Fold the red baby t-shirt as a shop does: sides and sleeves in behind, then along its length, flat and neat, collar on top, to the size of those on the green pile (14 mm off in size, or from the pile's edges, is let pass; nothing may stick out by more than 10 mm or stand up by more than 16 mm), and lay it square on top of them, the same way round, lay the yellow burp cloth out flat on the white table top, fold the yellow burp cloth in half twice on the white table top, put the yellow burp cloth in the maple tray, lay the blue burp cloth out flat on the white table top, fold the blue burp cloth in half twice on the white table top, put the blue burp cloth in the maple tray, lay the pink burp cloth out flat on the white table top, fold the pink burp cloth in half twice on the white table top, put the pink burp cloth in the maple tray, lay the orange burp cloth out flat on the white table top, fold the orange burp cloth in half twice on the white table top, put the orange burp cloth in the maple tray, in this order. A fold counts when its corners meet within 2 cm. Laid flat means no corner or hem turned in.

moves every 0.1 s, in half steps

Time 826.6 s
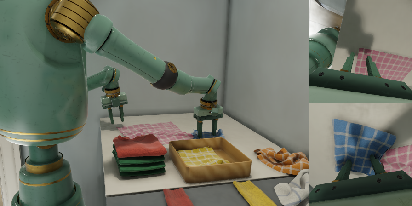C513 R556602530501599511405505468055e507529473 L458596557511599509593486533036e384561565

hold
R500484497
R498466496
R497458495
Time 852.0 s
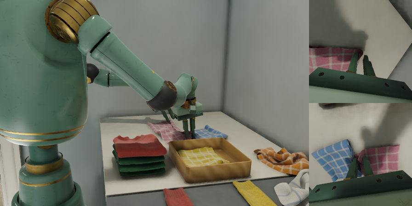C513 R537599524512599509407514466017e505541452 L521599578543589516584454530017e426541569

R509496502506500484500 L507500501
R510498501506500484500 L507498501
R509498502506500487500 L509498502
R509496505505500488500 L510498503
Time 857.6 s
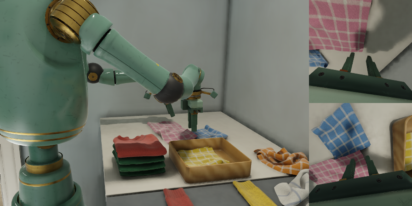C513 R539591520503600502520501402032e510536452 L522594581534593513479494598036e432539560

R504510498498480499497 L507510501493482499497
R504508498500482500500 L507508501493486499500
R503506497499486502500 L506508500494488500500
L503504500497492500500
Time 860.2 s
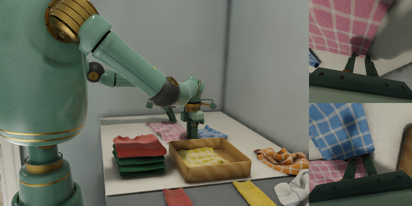C513 R539603519502600501534501406029e507539454 L524602581539591514466500594023e433538559

R499504502 L501504493
R497504503497500500495 L500504494500500500495
R497502503 L500504494
R499502504500500500495 L500504494502500501496
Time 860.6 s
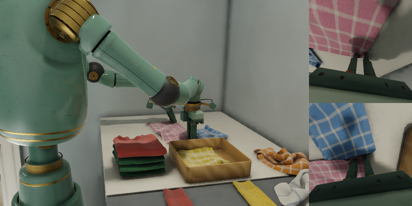C513 R538603520502600501534500406014e507538455 L525602580539591514466500594014e433538559

R498502506 L501504493
R496502505500500500496 L501504493499500502496
R498502506
R498502506500500500497 L501504496500500500497
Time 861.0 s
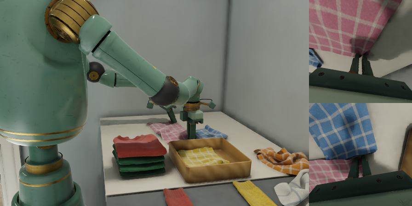C513 R538602521502600501534501406008e507538455 L525602579539591514466500594004e434538558

R498502506 L501504493
L501504493499500502495
R497504503
hold
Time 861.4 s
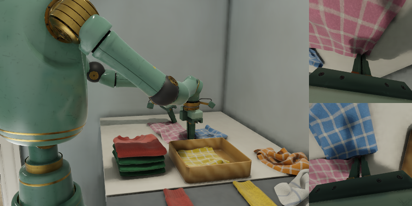C513 R538602522502600501534501406007e507538456 L525602579539591514466500594002e434538558

R498502499 L498502499
R498502499
L500504500
hold
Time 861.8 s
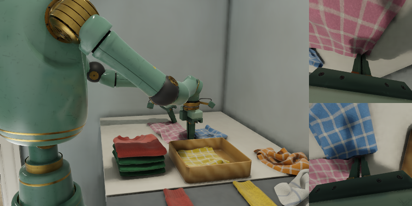C513 R538602522502600501534501406007e507538456 L525602579539591514466501594002e434538558

L498502499
hold
hold
L498504499
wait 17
R500502500
hold
hold
hold
hold
hold
hold
hold
hold
R498504499
hold
R500502500
hold
hold
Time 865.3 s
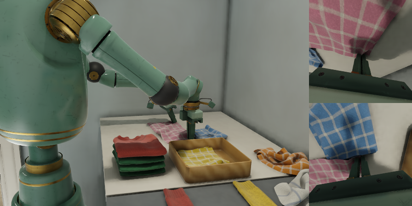C513 R538602522502600501534501406007e507538456 L525602579539591514466500594002e434538558

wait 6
R498504499
hold
R500502500
hold
hold
hold
R497494500 L498492499
R496486499 L495480496502500501500
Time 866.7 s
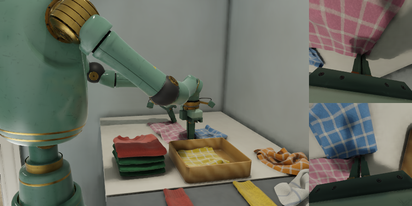C513 R538601522502600501534501406005e507538456 L525601578539591514466500594002e434538558

R496480499499500502495 L491472495502500501500
R494478498 L485474496
R491482498 L481480494
R490488499 L477488493
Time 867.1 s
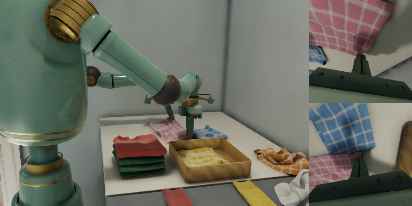C513 R536597522501600501534500406002e508537455 L522596577538591514466500594002e430543557

R487492500 L477492491
R488494498 L478496489
R493498496 L485498493
R497500497
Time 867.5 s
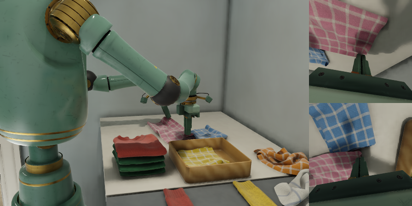C513 R534597521501600501534500406002e508538453 L518595576538591514466500594002e425547556

hold
hold
L500500500
L498498499
R496492499 L494486498499502504500
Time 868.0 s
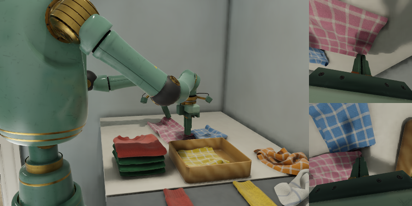C513 R534596521501600501534500406002e508538453 L518595576538591514466499594002e426547555

R493484496499500502500 L488474498498502506500
R490480497497500503500 L484466497496500507500
R487478497498500506500 L478466495495500509500
R484478494498498506500 L474468494497500510500
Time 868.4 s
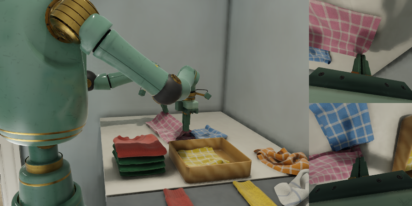C513 R532592521499600499534500406002e509537453 L514587575533594511467500594002e426547554

R481480492498500506500 L471474494497500510500
R479484490498500506500 L470482493495500512500
R481488492498500506500 L468490491495500512500
R481490492498500506500 L465496489497500513500
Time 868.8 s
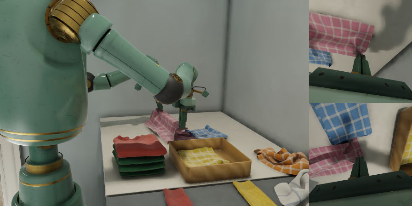C513 R528589519495600498534500406002e510536451 L507584573525596509467500594002e426548551

R478490492498500506500 L463498487497500513500
R479494490498500506500 L468498486497500510500e492508491
R484498491499500504500 L475500487496500507500e491506498
R490500497 L485500493e496502499
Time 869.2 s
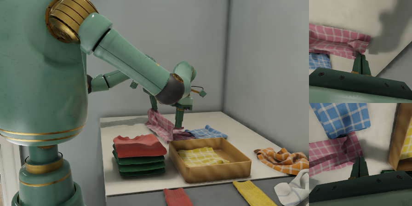C513 R524588517491600497534500406002e510536449 L501584571519598507466500594002e424550548

hold
hold
hold
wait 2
R506504502501500498500 L510504503501500498500
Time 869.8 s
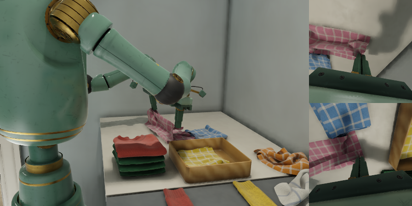C513 R524588517491600497534500406002e510536449 L501584571519598506467500594002e424550548

R513508506501500496500 L520508507502500494500
R519512508502500494500 L528512510504500493500
R521514510505500491500 L532516511504500493500
R520516507503500490500 L535520511503500490500
